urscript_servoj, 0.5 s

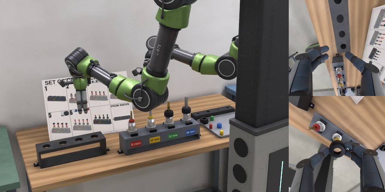R joints -28 21 83 41 -102 96, 498 79 1045, 0 0 -100, 52 -85 0, 34, tips 0 -26 145, 12 26 146, -12 24 146. L joints 23 12 98 28 -81 137, 559 369 1057, -1 0 -100, 92 -39 0, 41, tips 0 29 145, 12 -28 147, -12 -29 147. Torso joints 821. Base. Camera -957 954 1690, 81 -47 -35, -51 -86 -3
servoj([-0.4859, 0.3612, 1.4489, 0.7169, -1.7859, 1.6753]) # right
rq_move(187) # right
set_thumb([0.000, -0.026, 0.145]) # right
set_index([0.012, 0.026, 0.146]) # right
set_middle([-0.012, 0.024, 0.146]) # right
servoj([0.4009, 0.2018, 1.7093, 0.4868, -1.4073, 2.3879]) # left
rq_move(173) # left
set_thumb([0.000, 0.029, 0.145]) # left
set_index([0.012, -0.028, 0.147]) # left
set_middle([-0.012, -0.029, 0.147]) # left
set_torso([0.821])
set_base([0.000, 0.000, 0.0000])

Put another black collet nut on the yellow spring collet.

servoj([-0.5006, 0.4230, 1.2223, 0.6672, -1.8796, 1.3116]) # right
rq_move(216) # right
set_thumb([0.000, -0.016, 0.143]) # right
set_index([0.012, 0.018, 0.145]) # right
set_middle([-0.012, 0.017, 0.144]) # right
rq_move(172) # left
set_index([0.012, -0.029, 0.147]) # left
set_middle([-0.012, -0.030, 0.146]) # left
set_base([0.000, 0.000, -0.0001])
